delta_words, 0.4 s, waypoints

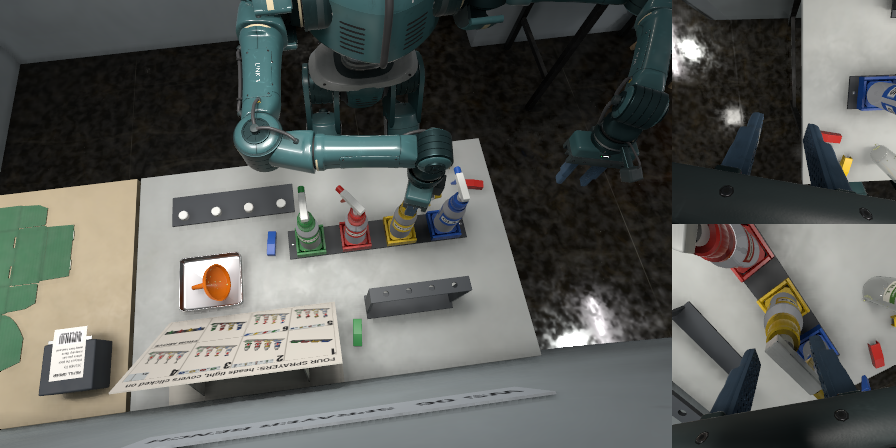R 157 800 347, -1 100 0, 26 0 97, 49. L 498 767 380, -2 99 -14, -99 0 13, 40. Base. Camera 1021, -1 94 34, 100 1 0

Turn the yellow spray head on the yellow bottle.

R down 10 close 2 B500500500
